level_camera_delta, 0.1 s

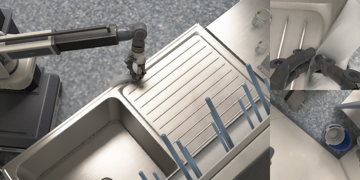R -846 1395 255, 0 100 0, 100 0 -9, 126, tips 0 -75 146, 12 74 147, -12 74 147. L -5 1497 751, -9 88 -47, -73 26 63, 1, tips 0 8 146, 12 -7 148, -12 -13 146. Camera 2418, 0 91 41, 100 0 0

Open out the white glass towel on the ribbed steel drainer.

R500500500 L513502485499502498499t500490496i500511495m500502499
